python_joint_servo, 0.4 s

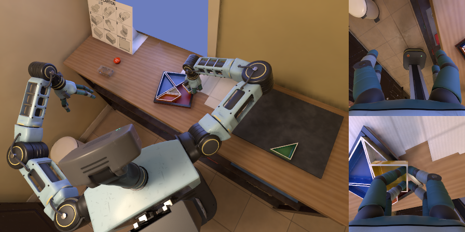R joints -35 107 18 112 -86 66 24, 420 -387 83, 5 -1 -100, -99 -9 -5, 0, tips 18 -6 130, 19 7 130, -19 7 131, -19 -7 131. L joints 97 25 -76 68 -91 109 -47, 560 150 268, 0 0 -100, 0 -100 0, 112, tips 19 66 131, 19 -66 131, -19 -66 131, -19 66 131. Torso joints 687. Base. Camera -87 -140 963, 43 -8 -90, -47 -87 -15
right.servo_j([-0.603, 1.868, 0.312, 1.960, -1.495, 1.151, 0.426])
right.gripper.move(0.000)
right.move_thumb(0.018, -0.006, 0.130)
right.move_index(0.019, 0.007, 0.130)
right.move_middle(-0.019, 0.007, 0.131)
right.move_ring(-0.019, -0.007, 0.131)
left.servo_j([1.695, 0.436, -1.319, 1.179, -1.583, 1.894, -0.815])
left.gripper.move(0.112)
left.move_thumb(0.019, 0.066, 0.131)
left.move_index(0.019, -0.066, 0.131)
left.move_middle(-0.019, -0.066, 0.131)
left.move_ring(-0.019, 0.066, 0.131)
torso.move(0.687)
base.move(0.000, 0.000, 0.000)

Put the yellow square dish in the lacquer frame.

right.servo_j([-0.773, 2.052, 0.412, 1.884, -1.393, 1.015, 0.504])
right.gripper.move(0.001)
right.move_thumb(0.018, 0.021, 0.111)
right.move_index(0.019, -0.034, 0.093)
right.move_middle(-0.019, -0.035, 0.093)
right.move_ring(-0.019, 0.036, 0.093)
left.servo_j([1.695, 0.437, -1.319, 1.181, -1.582, 1.895, -0.814])
